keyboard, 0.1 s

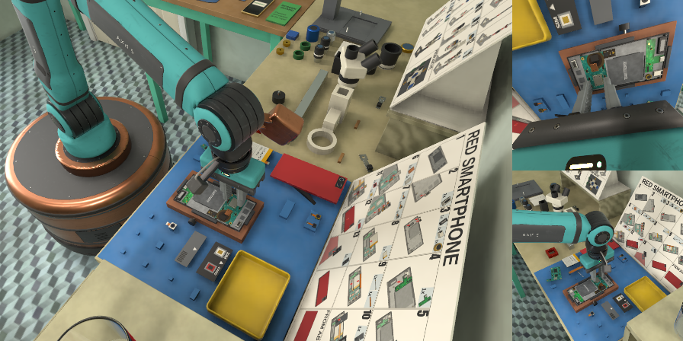R -33 590 381, 0 100 0, -89 0 46, 22. Camera 639, 2 80 61, 100 -2 0

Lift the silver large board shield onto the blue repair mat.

> f2
